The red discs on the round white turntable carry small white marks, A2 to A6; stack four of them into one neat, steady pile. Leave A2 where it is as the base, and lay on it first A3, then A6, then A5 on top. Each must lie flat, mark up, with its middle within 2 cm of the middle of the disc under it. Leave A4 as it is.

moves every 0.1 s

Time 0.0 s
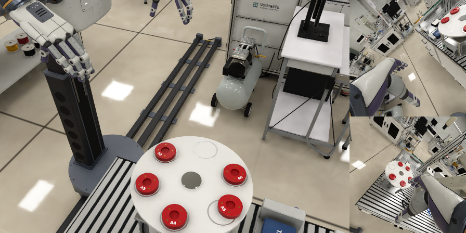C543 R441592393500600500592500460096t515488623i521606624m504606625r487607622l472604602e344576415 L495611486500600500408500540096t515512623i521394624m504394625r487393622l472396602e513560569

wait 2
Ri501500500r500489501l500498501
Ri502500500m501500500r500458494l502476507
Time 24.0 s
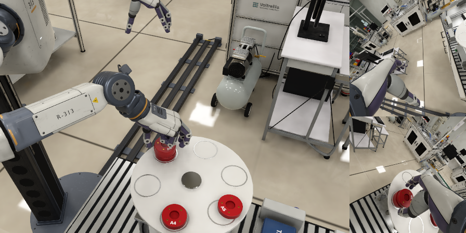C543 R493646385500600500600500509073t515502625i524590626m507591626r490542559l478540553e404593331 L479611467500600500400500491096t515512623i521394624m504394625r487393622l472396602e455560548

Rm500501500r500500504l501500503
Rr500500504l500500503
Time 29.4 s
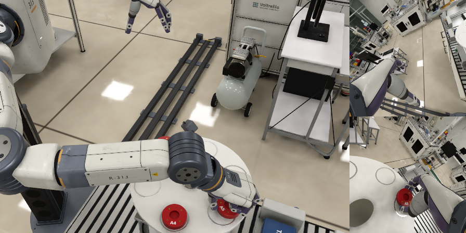C543 R530652345500600500600500509050t515513624i524577625m506577625r490540561l479540555e424607339 L479611467500600500400500491096t515512623i521394624m504394625r487393622l472396602e455560548

R497484503r500501497l500500498
R495482505
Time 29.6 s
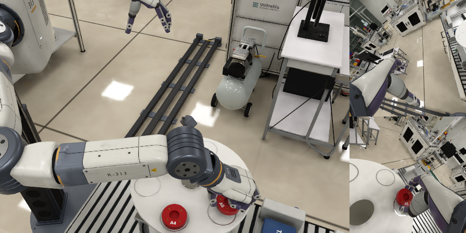C543 R530649345500600500600500509050t515512624i524577625m507577625r490540560l479540554e424606338 L479611467500600500400500491096t515512623i521394624m504394625r487393622l472396602e455560548

R493481507r500501497l500501498
R491481511
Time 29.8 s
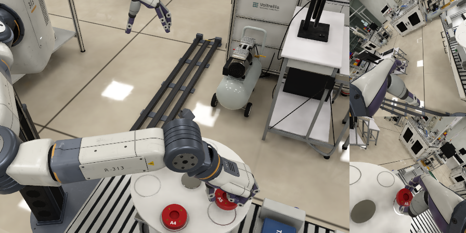C543 R528645347500600500600500509050t515512624i524577625m507577625r490541558l479540553e423604338 L479611467500600500400500491096t515512623i521394624m504394625r487393622l472396602e455560548

R488482514
R486483517r500501499l500501499
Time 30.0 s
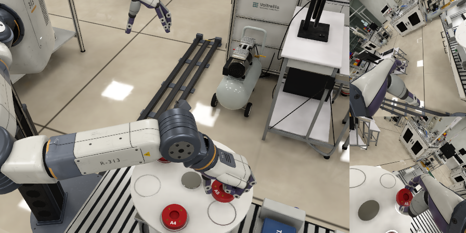C543 R526642349500600500600500509050t515512624i524577625m507577625r490541557l478541552e421603337 L479611467500600500400500491096t515512623i521394624m504394625r487393622l472396602e455560548

R483484519
R481486521
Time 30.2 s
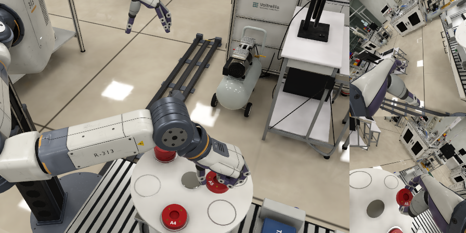C543 R523638353500600500600500509050t515512624i524577625m507577625r490542557l478541551e419601335 L479611467500600500400500491096t515512623i521394624m504394625r487393622l472396602e455560548

R479489522r499501499
R479491523
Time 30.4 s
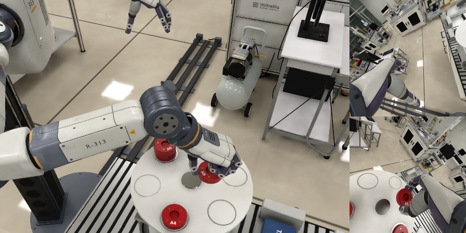C543 R519636358500600500600500509050t515512624i524577625m507577625r490542556l478542551e415599334 L479611467500600500400500491096t515512623i521394624m504394625r487393622l472396602e455560548

R479491524
R479493525
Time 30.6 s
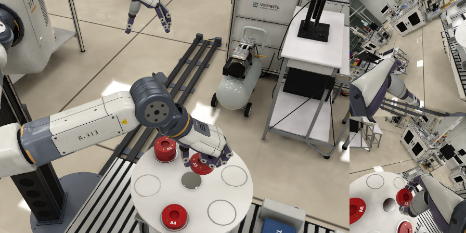C543 R514634362500600500600500509050t515512624i524577625m507577625r490542556l478542551e413598333 L479611467500600500400500491096t515512623i521394624m504394625r487393622l472396602e455560548

R480495525
R479497525
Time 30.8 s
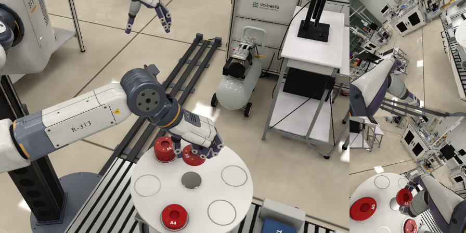C543 R510633368500600500600500509050t515512624i524577625m507577625r490542556l478542551e410596332 L479611467500600500400500491096t515512623i521394624m504394625r487393622l472396602e455560548

R479499524
R479500524
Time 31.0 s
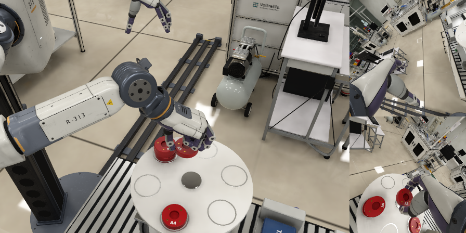C543 R506633372500600500600500509050t515512624i524577625m507577625r489542556l478542551e408595332 L479611467500600500400500491096t515512623i521394624m504394625r487393622l472396602e455560548

R481502522
R483503520
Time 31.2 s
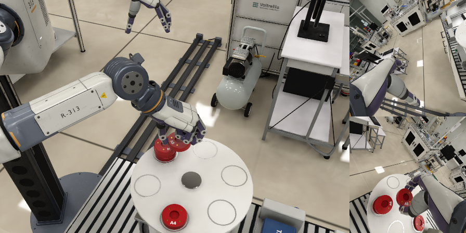C543 R502633377500600500600500509050t515512624i524577625m507577625r489542556l478542551e407594331 L479611467500600500400500491096t515512623i521394624m504394625r487393622l472396602e455560548

R484504518
R485505516
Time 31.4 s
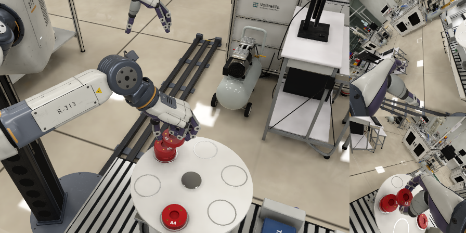C543 R498634381500600500600500509050t515512624i524577625m507577625r489542556l478542551e406593331 L479611467500600500400500491096t515512623i521394624m504394625r487393622l472396602e455560548

R487507514
R490509511
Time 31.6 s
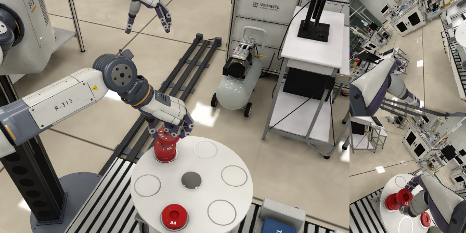C543 R495635384500600500600500509050t515512624i524577625m507577625r489542556l478542551e405593331 L479611467500600500400500491096t515512623i521394624m504394625r487393622l472396602e455560548

R494510506
R496509503
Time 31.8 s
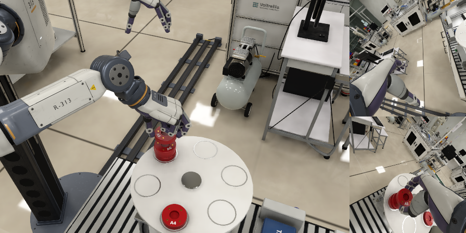C543 R494637385500600500600500509050t515512624i524577625m507577625r489542556l478542551e404592331 L479611467500600500400500491096t515512623i521394624m504394625r487393622l472396602e455560548

hold
hold
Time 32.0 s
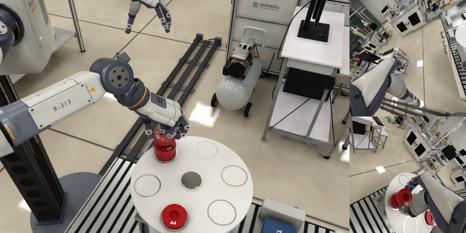C543 R494638385500600500600500509050t515512624i524577625m507577625r489542556l478542551e404592331 L479611467500600500400500491096t515512623i521394624m504394625r487393622l472396602e455560548

hold
R500501500
R500503500
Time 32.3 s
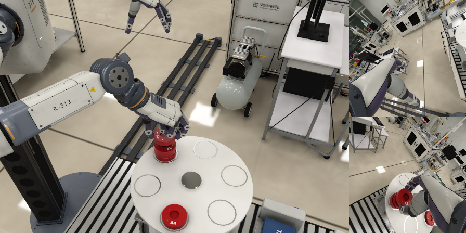C543 R493638385500600500600500509050t515512624i524577625m507577625r489542556l478542551e404592331 L479611467500600500400500491096t515512623i521394624m504394625r487393622l472396602e455560548

R500505500
R500506500
